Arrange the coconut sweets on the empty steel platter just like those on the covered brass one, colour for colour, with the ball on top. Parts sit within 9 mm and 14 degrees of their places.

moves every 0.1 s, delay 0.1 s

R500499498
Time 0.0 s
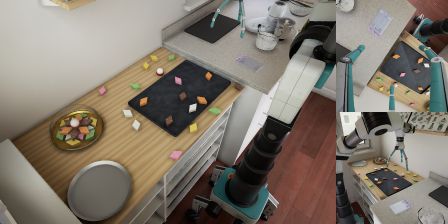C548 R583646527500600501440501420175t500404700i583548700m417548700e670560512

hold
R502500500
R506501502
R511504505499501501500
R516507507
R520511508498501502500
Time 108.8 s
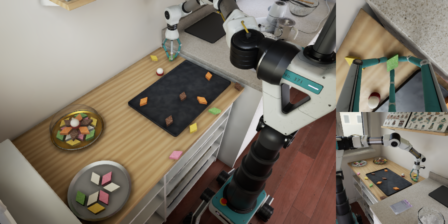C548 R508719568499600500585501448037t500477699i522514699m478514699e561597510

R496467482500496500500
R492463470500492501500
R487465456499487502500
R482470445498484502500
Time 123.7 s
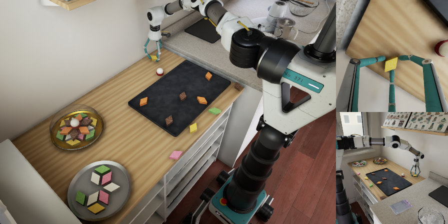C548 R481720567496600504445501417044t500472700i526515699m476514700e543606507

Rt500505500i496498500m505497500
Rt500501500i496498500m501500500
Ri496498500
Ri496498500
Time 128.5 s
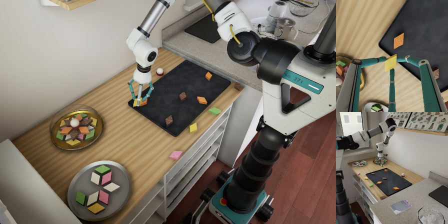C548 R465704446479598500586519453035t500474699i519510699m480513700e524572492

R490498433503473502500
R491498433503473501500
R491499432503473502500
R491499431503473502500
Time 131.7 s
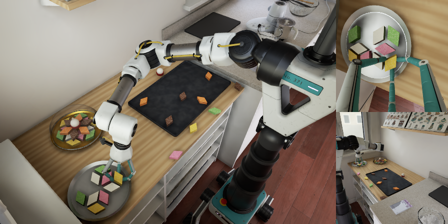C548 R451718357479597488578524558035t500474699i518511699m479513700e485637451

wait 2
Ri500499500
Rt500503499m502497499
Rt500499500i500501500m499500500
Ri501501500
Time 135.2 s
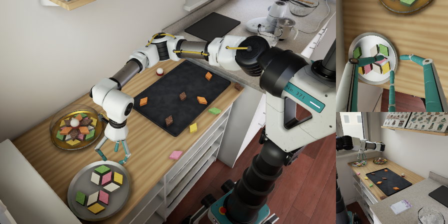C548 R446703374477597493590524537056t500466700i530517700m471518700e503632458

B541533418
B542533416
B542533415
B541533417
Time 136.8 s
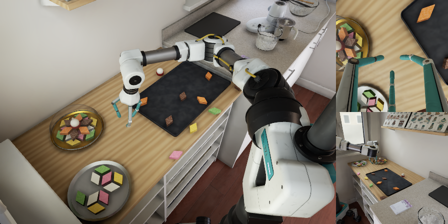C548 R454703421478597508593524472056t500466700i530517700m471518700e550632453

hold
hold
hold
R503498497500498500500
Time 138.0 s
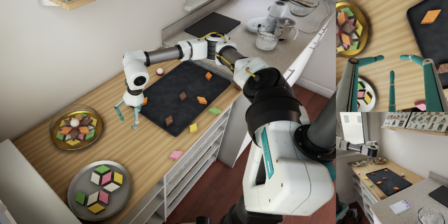C548 R459703418478598505598522499056t500466700i530517700m471518700e554630454

R520500486502474498500
R520500486502474497500
R519500487502473497500
R519500486502473497500
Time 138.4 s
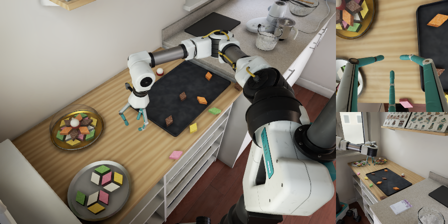C548 R465704414480598502594519527056t500466700i530517700m471518700e557628455

R520499486502473498500
R520499486502474498500
R520499486503474498500
R520499486503474498500
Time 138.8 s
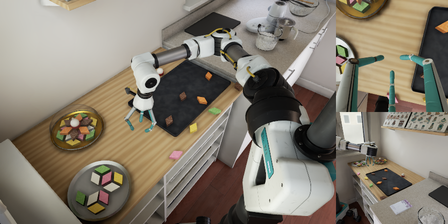C548 R471704410482598498583516553056t500466700i530517700m471518700e559626456

R520500486502473497500
R521500486502473497500
R521500486502473497500
R520499486502474498500
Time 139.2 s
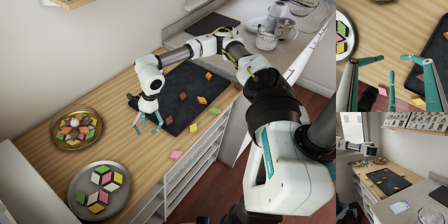C548 R477704405486599496565512575056t500466700i530517700m471518700e561625456

R519499486502474498500
R519499485502474498500
R520499485503474497500
R520499485503473497500
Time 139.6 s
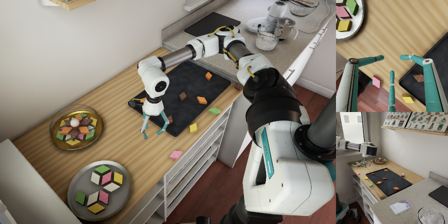C548 R483704401489599495543509590056t500466700i530517700m471518700e562624457

R519499486503473497500
R519499486502473497500
R519500486502474497500
R520500486502474498500
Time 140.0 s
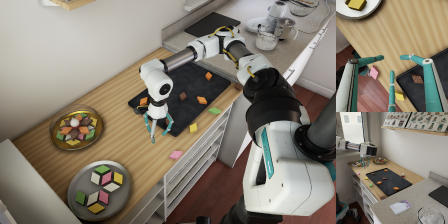C548 R489704397493600496516505599056t500466700i530517700m471518700e562625457

R521500485502474498500
R521500485502474498500
R520500486502473497500
R520500485503473497500
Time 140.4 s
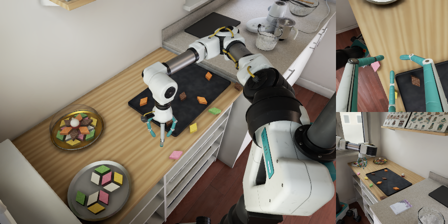C548 R496705393496600496488503599056t500466700i530517700m471518700e562625456

R521502485503475497500
R526506480502479498500
R531512477501485499500
R531519477501491499500
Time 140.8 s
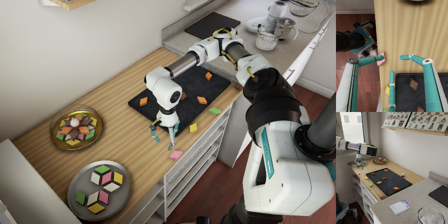C548 R502706388500600498463501593056t500466700i530517700m471518700e560627456

R526524481
R518526487
R510525493
R505522496
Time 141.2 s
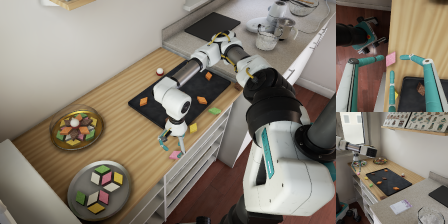C548 R510713383500600499458501591056t500466700i530517700m471518700e560631455

R503518498
R502513499
R501509499
hold
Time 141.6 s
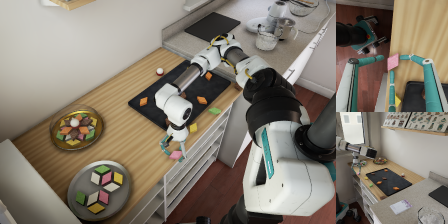C548 R511719383501600499458501591056t500466700i530517700m471518700e560633455

hold
hold
hold
R499500500
R498500501t500503500i497498500m503498500
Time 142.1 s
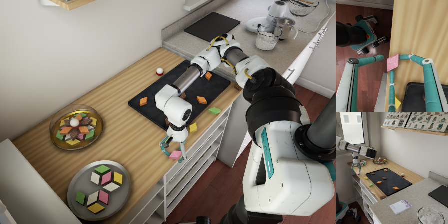C548 R511720383501600499458501591056t500466700i530517700m471518700e560633455

Rt500505500i495497500m505497500
Rt500505500i495497500m505497500
Rt500505500i495497500m505497500
Rt500505500i495497500m505497500
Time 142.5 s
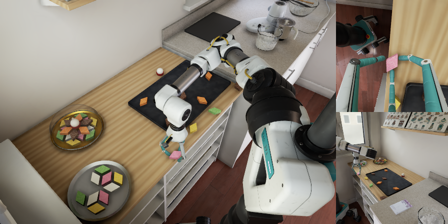C548 R510720383501600499458501591044t500471700i525514700m476515700e560633455

Rt500505500i495497500m505497500
R501499499t500501500i495497500m505497500
Rt500504499i495497498m505496498
Rt500508497i491494496m509494496
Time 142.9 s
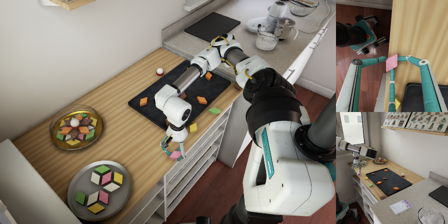C548 R510720384500600499458501591037t500474700i521512700m479513700e561633455

Ri492495497
Rt500508498
Rt500507499m507494498
hold
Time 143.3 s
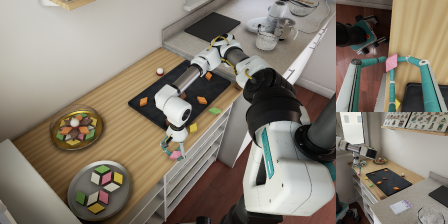C548 R510720384500600499458501591035t500475699i520512699m480512699e561633455

hold
R501496499
R500492499i494494498m507494498
R499484499
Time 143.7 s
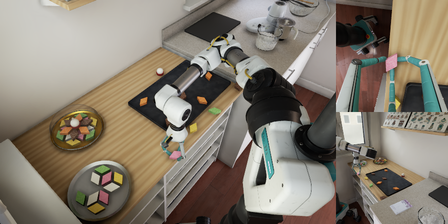C548 R510720384501600499458501591035t500474699i520512699m480512699e561632455

R496476497
R488468493e491492501
R477464488500501499500
R464464482499503498500
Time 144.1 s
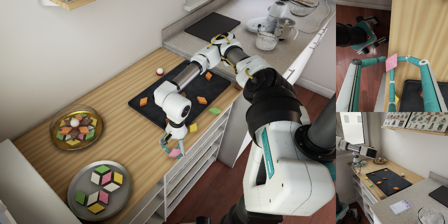C548 R508713383500600499458501591035t500474699i520511699m480512699e558631455

R453469477499504498500
R445478474499506497500i494494498m506493498
R440488472499508496500
R438495471499510496500
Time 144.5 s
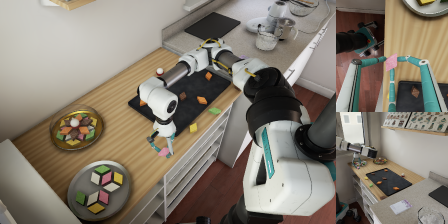C548 R494705377503600498462503593035t500474699i520511699m480512699e541639448

R437498471499510496500
R437498472499510496500
R436497473499510496500
R436498472499511496500
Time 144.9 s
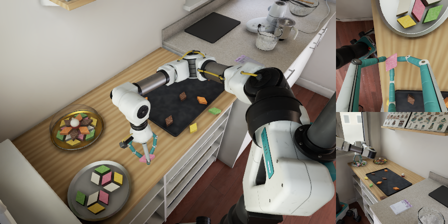C548 R474704368508600496473506596035t500474700i520511699m480512699e523645437

R435498470499511496500
R435499469499510496500
R434499470499510496500
R434500471499510497500
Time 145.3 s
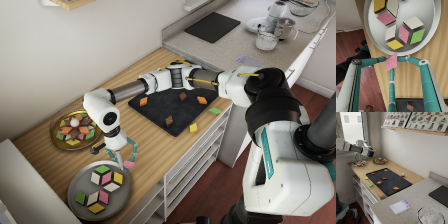C548 R454704360513599493484509598035t500474700i520511699m480512699e507646423

R435501472499510497500
R437505472499509498500
R442508473499507498500t500508498i495494498m505494498
R451513476
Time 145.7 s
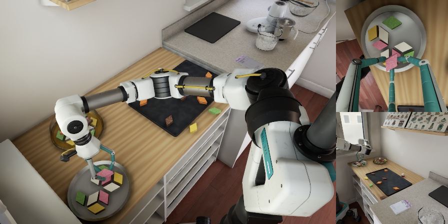C548 R434705351517598490495511599035t500474699i520511699m480511699e494644407

R462516481
R476520487501501501500
R486520492
R493518496
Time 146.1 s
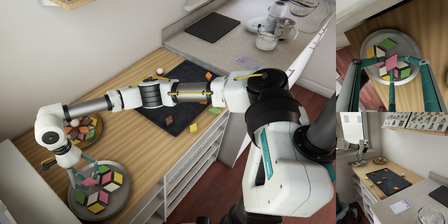C548 R422710346518598490497511599035t500474699i520511699m480512699e488643396

R497515498
R500511499
R501508499500500501500
hold
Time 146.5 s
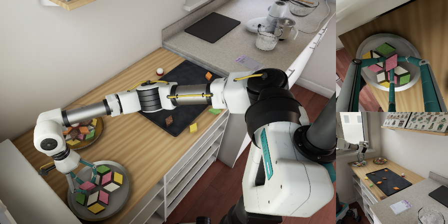C548 R421715345517598490498511599035t500474699i520511699m480512699e488644395

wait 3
R501499499
hold
R501499500
R501499500
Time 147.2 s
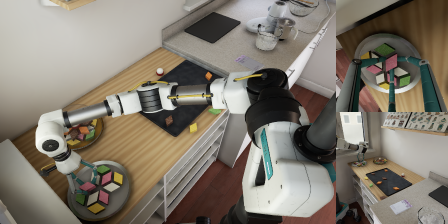C548 R421716346517598490498511599035t500474699i520511699m480512699e488644395

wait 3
R501499499t500504499i498497499m502497499
Rt500501500i500500501m500500501
Rt500499500i501500500m499500500
Rt500498500i501501500m499501500
Rt500498499i502501499m498501499
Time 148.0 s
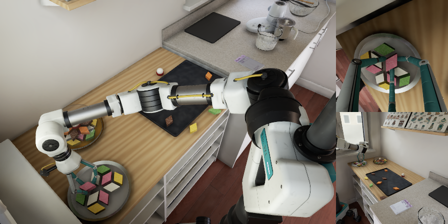C548 R421717346517598490498511599038t500472700i521512700m479512700e488644395

Rt500498500i503501500m497501500
Ri504502500m496502500
hold
hold
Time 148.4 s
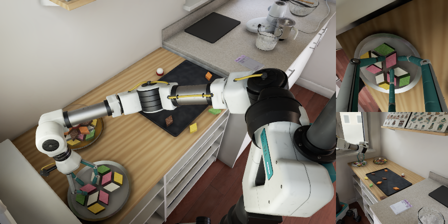C548 R421717346517598490498511599045t500470700i525514699m475514699e488644395

hold
R501496499i500501500
R501492499i501501500m499500500
R502484501
R506476503
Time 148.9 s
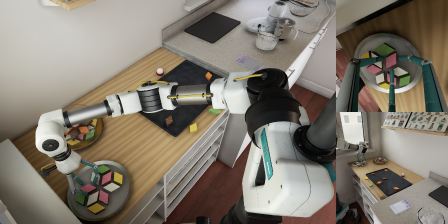C548 R421716346517598490498511599047t500470700i526515699m474515699e488644395

R515471509500498501500
R526471516500496501500
R539476526500493501500
R550482532500491501500e532507551
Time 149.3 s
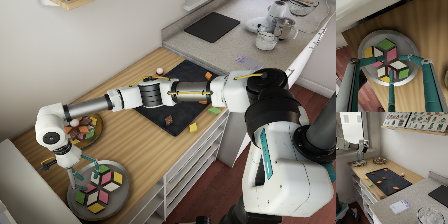C548 R425708349516598490495510599048t500470700i527515699m474515699e492642404

R557488537500489502500
R560493538500487502500
R561496539500486502500
R561498539501486502500
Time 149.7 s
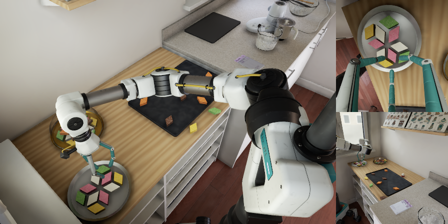C548 R442704360514599492483510598048t500470700i527515699m474515699e504645421

R561498539501486502500
R561499539501486502500
R561499538500486502500
R561499538500485503500
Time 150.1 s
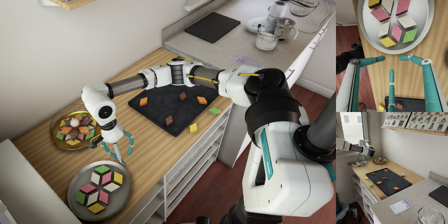C548 R460704373511599495468509595048t500470700i527515699m474515699e521643437

R562500539500485503500
R562499539500485503500
R562498540500486502500
R561497541501486502500
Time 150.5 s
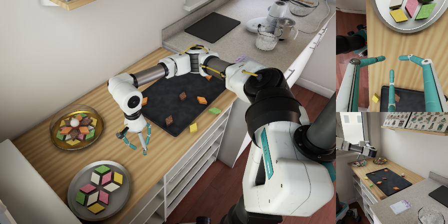C548 R478704385508600496454507588048t500470700i527515699m474515699e541636449

R561497542501486502500
R562497542500485503500
R562497541500485503500
R563497540500486503500
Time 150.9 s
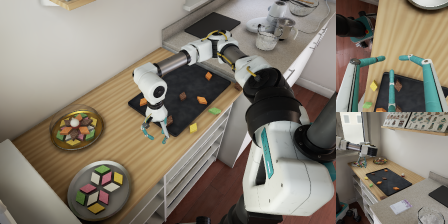C548 R497704398505600498441505580048t500470700i527515699m474515699e564621457

R562498539500486502500
R562500538501486502500
R560503536500487502500
R557507533500490502500
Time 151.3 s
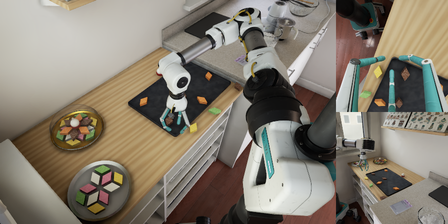C548 R516704411503600499429503570048t500470700i527515699m474515699e586599457

R549512529500493502500
R539517525
R528519519
R517520513
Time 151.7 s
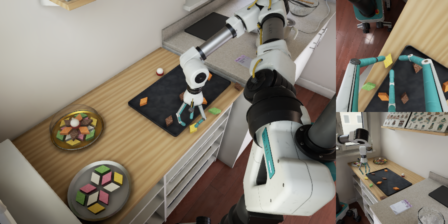C548 R530708420500600499424501565048t500470700i527515699m474515699e597585452

R509518507
R504516503
R501513500
R500509498
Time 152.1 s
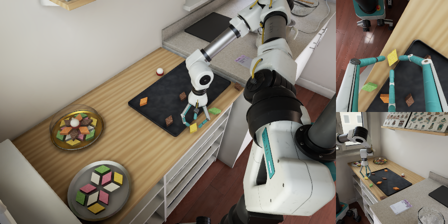C548 R534714423500600499424501564048t500470700i527515699m474515699e596586453

R500505498
hold
hold
hold
